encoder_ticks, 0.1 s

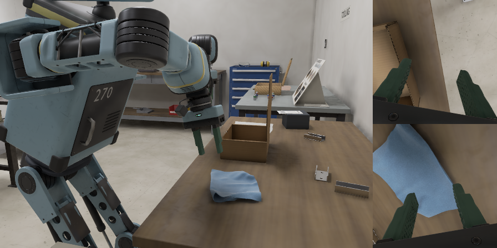R joints 121 18 -109 112 77 -76 16, 444 -46 104, 23 -6 -97, -96 17 -24, 47. L joints 108 57 -76 136 -86 99 -35, 348 225 193, 0 1 -100, -92 40 0, 62. Torso joints 434. Base. Camera 633 -866 378, -29 93 -23, 95 30 -1
3428,2250,806,3320,2924,1183,2235,47,3274,2699,1179,3597,1069,3170,1654,62,434,0,0,2048

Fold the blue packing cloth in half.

3428,2308,810,3322,2954,1205,2111,44,3261,2598,1162,3539,1037,3164,1779,57,434,0,0,2048
